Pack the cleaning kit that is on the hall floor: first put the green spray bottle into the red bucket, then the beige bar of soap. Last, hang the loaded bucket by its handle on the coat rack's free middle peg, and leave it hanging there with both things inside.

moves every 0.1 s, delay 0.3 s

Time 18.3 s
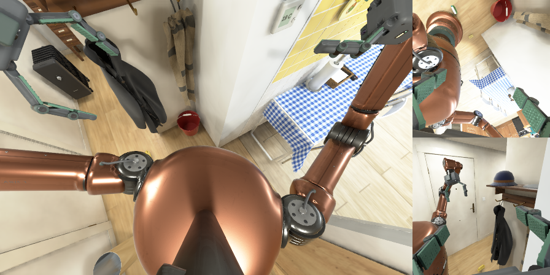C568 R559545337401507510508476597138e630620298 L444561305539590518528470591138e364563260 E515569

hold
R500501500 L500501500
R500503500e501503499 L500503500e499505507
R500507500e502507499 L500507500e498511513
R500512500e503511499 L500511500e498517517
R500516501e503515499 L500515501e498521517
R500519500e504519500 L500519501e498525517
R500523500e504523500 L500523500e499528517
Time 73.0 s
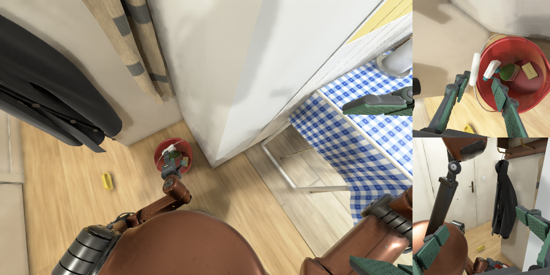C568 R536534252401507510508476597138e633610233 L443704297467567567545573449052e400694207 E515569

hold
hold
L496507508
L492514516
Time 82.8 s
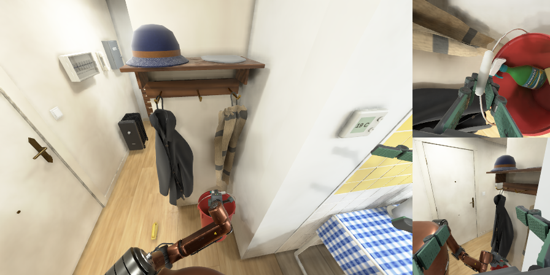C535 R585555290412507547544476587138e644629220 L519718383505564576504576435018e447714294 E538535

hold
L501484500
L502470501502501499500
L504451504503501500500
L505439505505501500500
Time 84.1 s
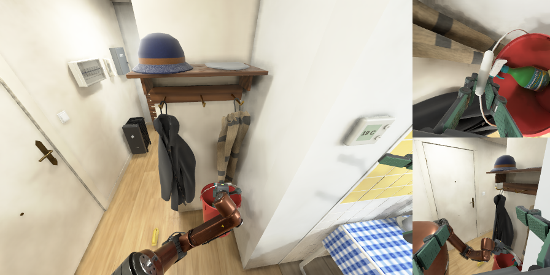C534 R586556290412507547545476586138e644629219 L523678388506558582500582442018e464705315 E538534

L496426501506501500500e556476508
L494426498506500500500e568475498
L491427495506500500500e574472491
L488428492506500500500e576467487
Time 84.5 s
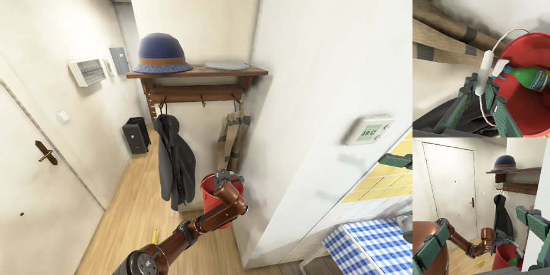C534 R586556290412507547545476586138e644629219 L524657390506554584499584446018e474698322 E538534

L485430490506500500500e572460486
L482430487507500500500e566454487
L480431486507500500500e560448490
L479431487507500500500e554443494
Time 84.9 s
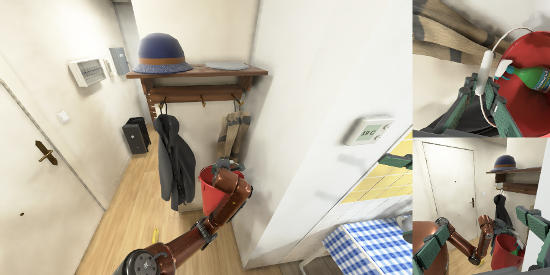C534 R586556290412507547545476586138e644629219 L520634389507550587498587450018e498688321 E538534

L478431488506500500500e548437498
L478430490506500501500e541433501
L478429492506500501500e534431504
L478429495507500500500e530428500
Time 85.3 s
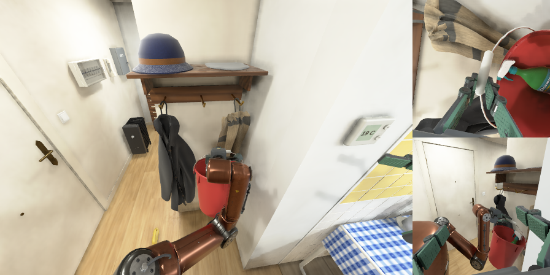C534 R586556290412507547545476586138e644629219 L514612385508545589498589455018e519671319 E538534

L479429500507501500500e527426495
L480428503507501500500e525424489
L482427507507501500500e521423485
L483428509507500500500e516424482
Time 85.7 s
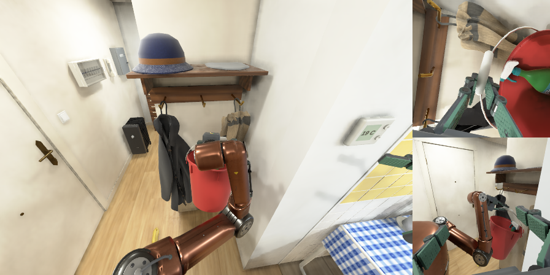C534 R586556290412507547545476586138e644629219 L505588383508540591496592460018e534641319 E538534

L486430512507500500500e511428480
L488434512506500500500e501436490
L490444510506500500500e496452497
L493457508
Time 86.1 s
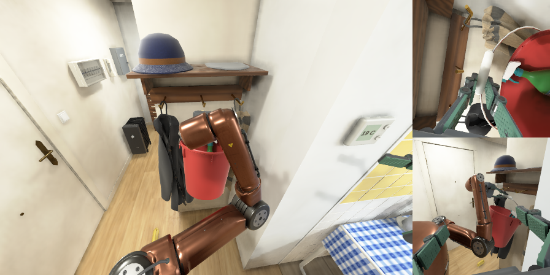C534 R586556290412507547545476586138e644629219 L499566387509536593495593465018e539614314 E538534

L496474505
hold
L500493498503500499500
L500495497
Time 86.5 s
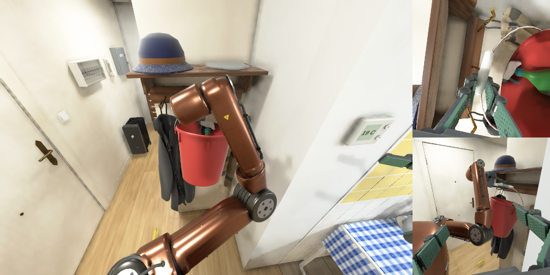C534 R586555289412507547545476586138e644629219 L496552390509533594495594468018e538602314 E538534

hold
hold
hold
hold
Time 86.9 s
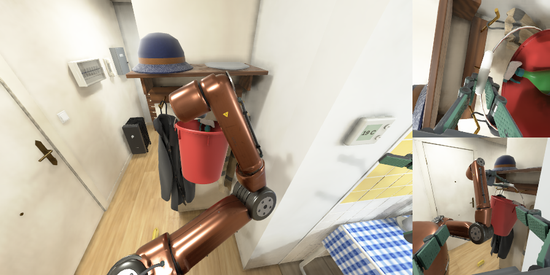C534 R586555289412507547545476586138e644629219 L496550390509531595495595469018e538601314 E538534

L499495497
hold
hold
L499496497
